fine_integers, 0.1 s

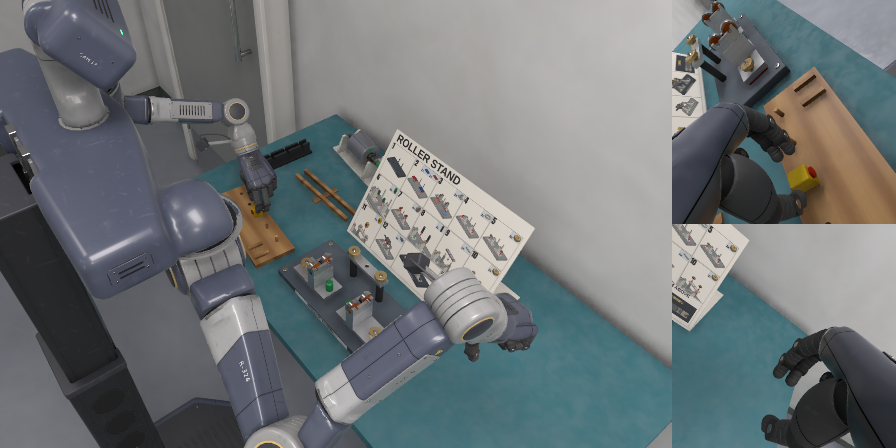R 370 -519 369, 0 0 -100, 100 0 0, 37, tips 15 21 124, 24 73 125, 6 73 125, -10 40 66, -22 39 60. L 410 246 62, 0 0 -100, 10 100 0, 36, tips 15 -21 124, 24 -72 125, 7 -73 126, -10 -40 66, -21 -39 59. Base. Camera -109 -775 1130, 42 56 -71, 79 -61 0
36967,-51913,36861,-22184,-22209,-36,3700,1451,2076,12422,2372,7263,12536,596,7289,12489,-988,4047,6585,-2154,3907,5959,40955,24613,6227,-1515,-31371,27,3617,1473,-2124,12448,2365,-7203,12546,681,-7279,12562,-1005,-4006,6593,-2118,-3938,5901,0,0,0

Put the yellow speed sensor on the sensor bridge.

36993,-51910,36853,-22181,-22207,-43,3724,1467,2084,12425,2364,7309,12498,667,7211,12513,-994,4056,6584,-2130,3904,5956,40995,24630,4469,-1528,-31379,6,3652,1487,-2130,12451,2363,-7194,12543,678,-7274,12565,-1011,-4006,6588,-2128,-3946,5857,-23,-6,-6
